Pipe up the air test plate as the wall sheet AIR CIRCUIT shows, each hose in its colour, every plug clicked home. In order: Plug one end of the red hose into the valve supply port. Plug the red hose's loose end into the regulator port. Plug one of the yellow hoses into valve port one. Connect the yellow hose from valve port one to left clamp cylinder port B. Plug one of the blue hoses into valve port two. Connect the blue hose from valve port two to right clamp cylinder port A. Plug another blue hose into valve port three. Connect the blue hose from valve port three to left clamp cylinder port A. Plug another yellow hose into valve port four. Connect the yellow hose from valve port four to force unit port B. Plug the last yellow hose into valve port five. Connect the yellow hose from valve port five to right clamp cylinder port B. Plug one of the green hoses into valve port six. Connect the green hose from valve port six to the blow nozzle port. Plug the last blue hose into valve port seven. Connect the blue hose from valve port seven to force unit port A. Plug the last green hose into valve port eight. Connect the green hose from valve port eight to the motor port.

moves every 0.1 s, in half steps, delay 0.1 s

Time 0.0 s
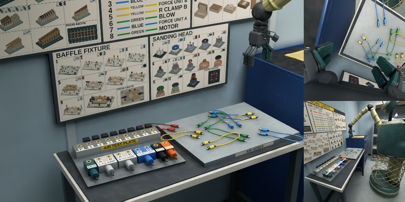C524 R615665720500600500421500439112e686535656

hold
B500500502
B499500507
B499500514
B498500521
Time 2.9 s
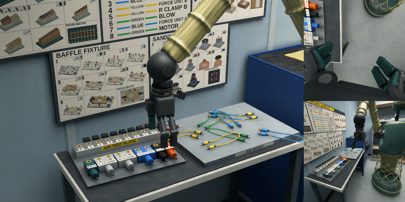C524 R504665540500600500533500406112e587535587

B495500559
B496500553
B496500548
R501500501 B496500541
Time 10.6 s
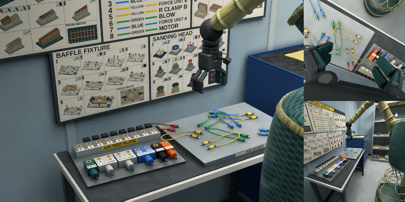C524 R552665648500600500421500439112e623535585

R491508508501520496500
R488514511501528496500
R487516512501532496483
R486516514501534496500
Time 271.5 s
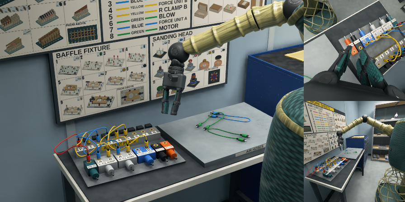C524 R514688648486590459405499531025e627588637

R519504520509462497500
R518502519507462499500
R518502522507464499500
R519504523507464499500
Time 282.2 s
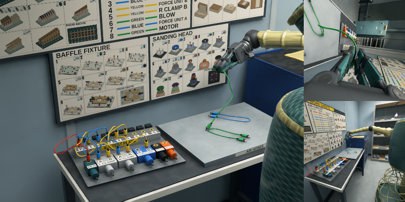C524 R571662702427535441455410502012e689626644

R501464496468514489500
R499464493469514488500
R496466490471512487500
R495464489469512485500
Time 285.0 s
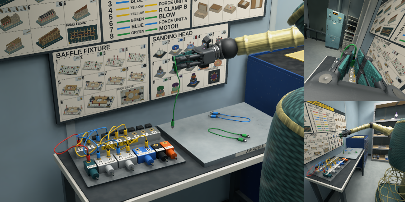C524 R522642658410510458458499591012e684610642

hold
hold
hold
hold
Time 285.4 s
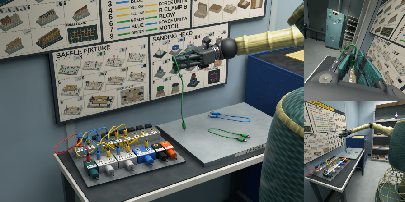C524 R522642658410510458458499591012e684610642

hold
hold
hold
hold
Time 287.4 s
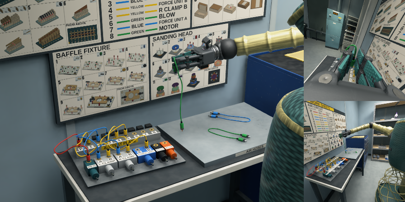C524 R521644660410510458458499591012e682611642

R481536515
R476546518500502500500e473526515
R473552518e470534518
R471556519
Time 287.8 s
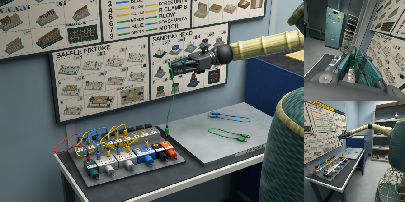C524 R517653663409510459458500591012e676616646

R467558515
R460560508
R458558491
R457556475
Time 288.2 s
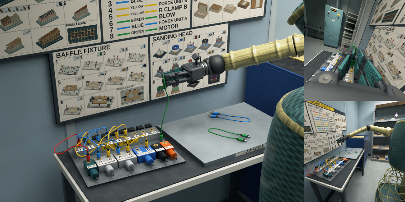C524 R509665666409510459458500591012e667623649

R450550459
R441548454
R434548455
R431550463
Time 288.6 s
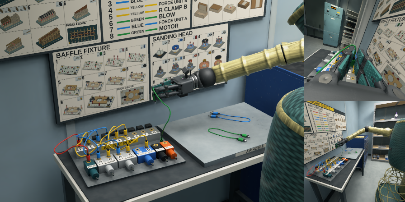C524 R497677658409510459459500591012e656629652

R434554478
R439560495
R453564512
R466564522e453552503
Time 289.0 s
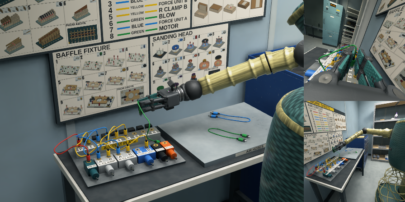C524 R484689654410510458458499591012e642638653

R477562528
R487558529
R492544524
R497530517
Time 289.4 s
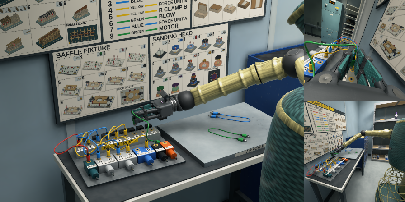C524 R479702660409510459458500591012e635647653

R498518510
R499512504
hold
R500500500
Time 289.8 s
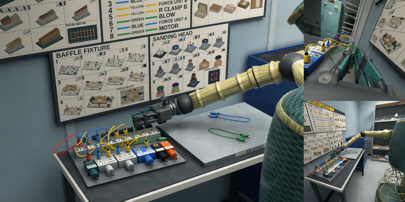C524 R479706662409510459459499591012e634649653

hold
hold
hold
hold
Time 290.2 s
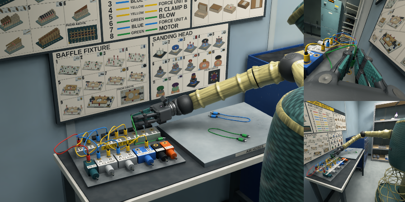C524 R479706662409510459459499591012e634648653

hold
R499510499
R497518500
R499518501
R500512500
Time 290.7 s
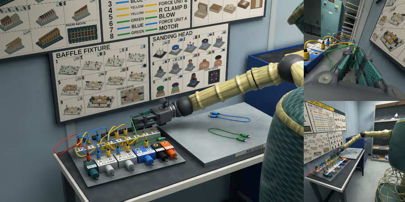C524 R478709663409510459459500591012e633650653

R503512500
R506514503500500500500
R506518503
R504520501
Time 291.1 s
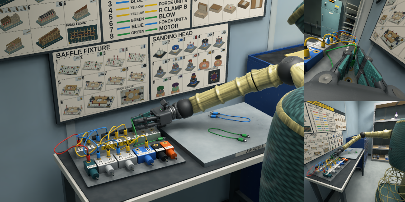C524 R479711663409508459458499591012e633652653

R503522500502500493500
R501524501503500489500
R501524501
R503516500
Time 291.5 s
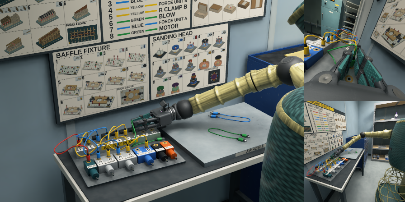C524 R479712663410511459458500591012e632651653

R501508499
R501500499
R501496499
hold
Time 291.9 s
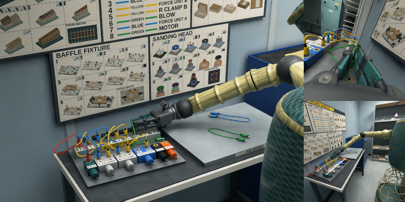C524 R479712662410512459459500591012e632650653

R503494500500500497500
hold
hold
R503498500
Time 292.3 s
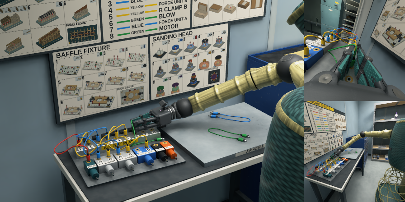C524 R478712662410513459459500591012e632649653

R503502500500500500512
hold
hold
hold
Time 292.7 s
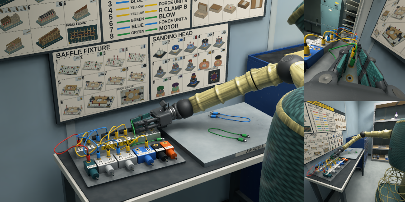C524 R479712663410513459459500591025e632650653

hold
R504498501
R514496506
R528490512
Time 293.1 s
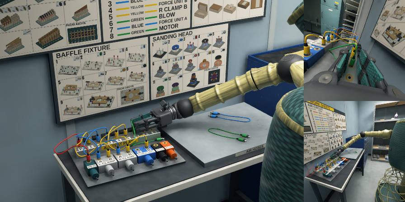C524 R480712663410513459459500591024e634649653

R542484518
R552474522501498499500
R556464524501498496500
R549458519503498494500
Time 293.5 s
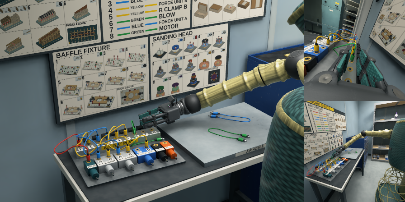C524 R491707668410514459459500591024e643643653

R538462511506498489500
R523468500509498480500
R511476492510496476500e495426491
R502486487513496473500
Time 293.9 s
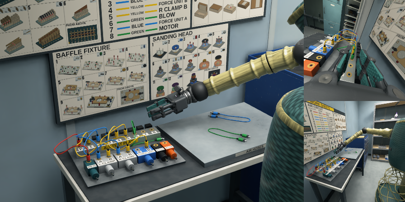C524 R497700669413527459457500590024e646630652

R499494484515496469500
R497496483516498468500
R496496482515498466500
R497498483515498466500
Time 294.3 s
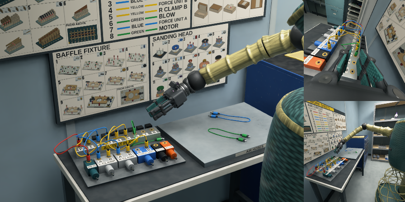C524 R497699665423550462456500590025e637610647

R499498484518500466500
R499502484518500466500
R499504484516500468500
R499508487516498468500
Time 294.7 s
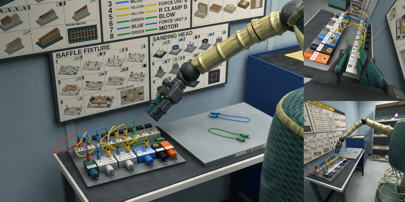C524 R497699662437571469456500590025e623591638

R499510487516498468500
R499510487516500468500
R499512487516500468500
R499514487515500466500e402458430
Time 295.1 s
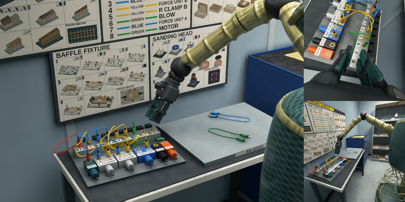C524 R497702660456587478456500590025e604577624

R499514487515500466500e402466427
R499514487516500468500
R499514487516498468500
R500514486516498468500
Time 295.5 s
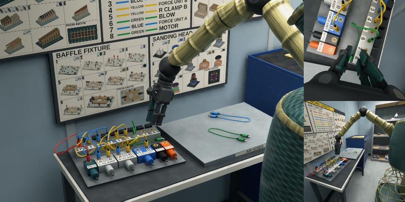C524 R498704658477597489456500590025e584572609

R499516487516500468500
R497520489515500472500
R497526489512500478500
R500530492507500485500
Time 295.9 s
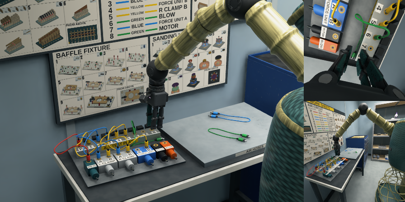C524 R498708656497600499456499590025e566573595

R500528494504500490500
R500520497503498494500
R500514497
R501508499
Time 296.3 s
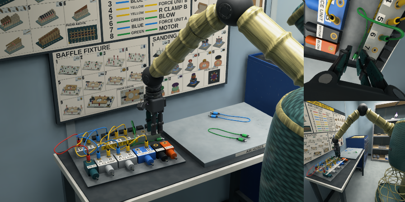C524 R498713656502600501455500589025e561576592

R501504499
hold
R499500499
R500500500500502500490
R513502502
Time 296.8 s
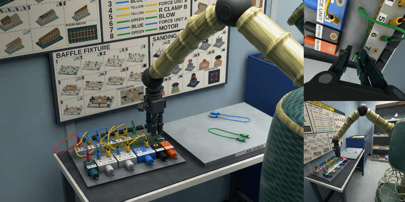C524 R498714655502600501456500590023e561576592

R527504502503502503500
R544506505504502504500
R555510505507502504500
R558512508507502504500e531476509
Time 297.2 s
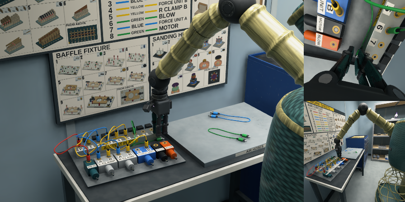C524 R506715656499600505457496590015e565573593

R554512507506504506500
R538520505504502504500
R523530503
R507536502
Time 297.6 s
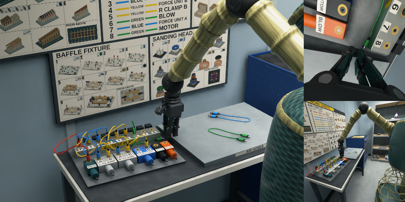C524 R515720658496600508458492590015e569571596

R500536503
R497524506
R496520510
R494522514
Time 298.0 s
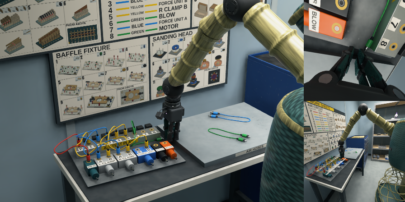C524 R515723658498600507458492591016e567574597

R493522518
R491522520
R493522518504500504500
hold
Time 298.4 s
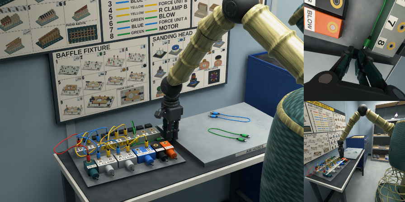C524 R514723660498600507459493591016e567576598

R497518508
R500506503
R500492497
R497474494
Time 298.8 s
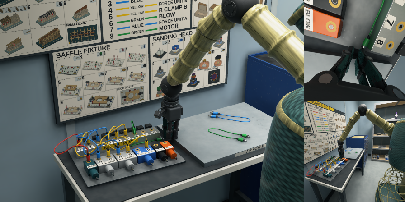C524 R514723660497600508459492591015e567574597

R489456491499498501500
R470462490496498499500
R454480489494498494500e483508491
R445490486494496494500
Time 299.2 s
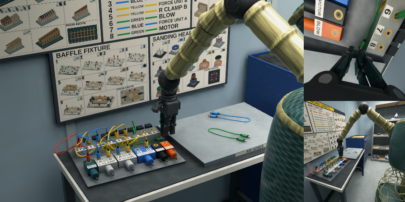C524 R508716658499600505458495590015e566572594

R445490486494496494500
R456490489496498496500
R466492491496498499500
R483498494
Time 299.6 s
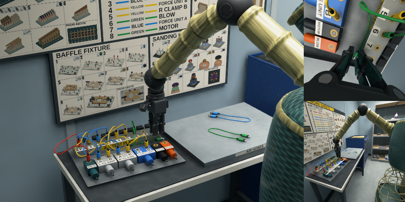C524 R499714656502600502455499589015e562576593

R496500499499500499500
hold
hold
R500500500500496500500
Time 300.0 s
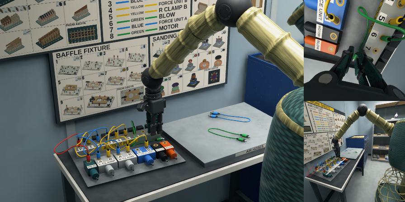C524 R498714655503600501455500589015e561577593

R501498501500490500500
R504498504500482500500
R506500506500476500497
R507500507499470501500
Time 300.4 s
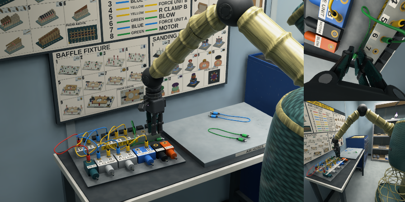C524 R498714656503600501445500583011e563576595

R508500511499466501500
R508498511499464501500
R508498509500464500500
R508498509500464500500
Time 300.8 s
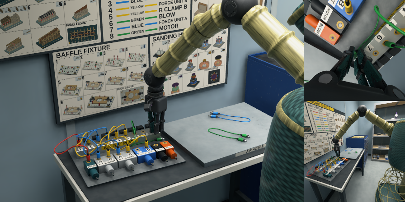C524 R500713659502600501424501566012e568576600

R507500507500464500503e528502529
R507500510499464501503e529504530
R508500511499462501496e526504525
R507498510500464500500e525504523
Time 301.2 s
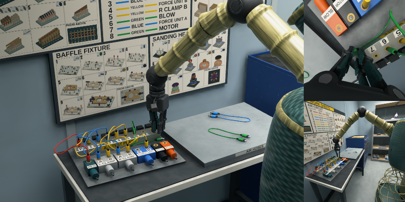C524 R502713661501600501409500542009e573577606

R507498507500464500500e525504523
R508498509499464501500
R508500509499464501500
R507500510500464500500
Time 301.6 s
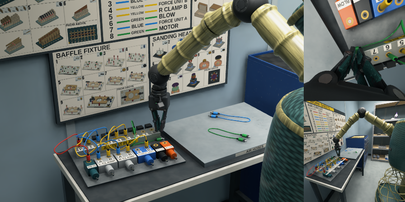C524 R504713663500600501401500515007e579578611

R507500510500464500500
R508500509500464500503
R508500509500464500493
R508498509499462501500
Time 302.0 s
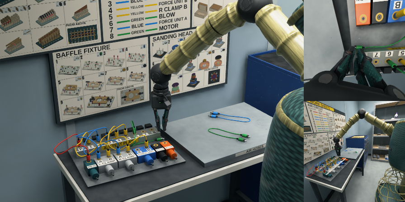C524 R505713665500600501401500488008e583579615

R507498510499464501500
R507498507500468500500
R506500506500472500500e518510519
R503498503500480500500e517508517
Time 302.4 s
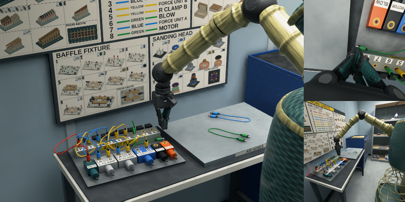C524 R507713667500600500407500464000e588581619

R503500503500488500500
R501500501
hold
hold
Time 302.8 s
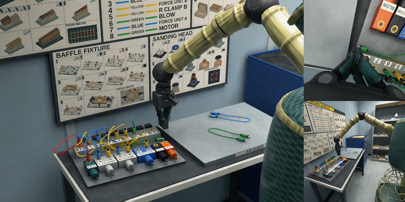C524 R507713667500600500409500459000e590582621

hold
R504506493
R509514483
R510522479
R509528480
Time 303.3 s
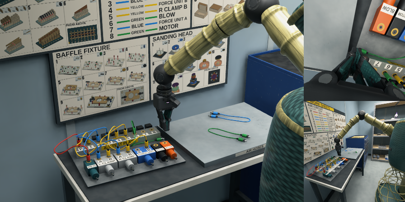C524 R509716664500600500409500459000e589581620

R506536486
R501536496
R500528500
R500520500
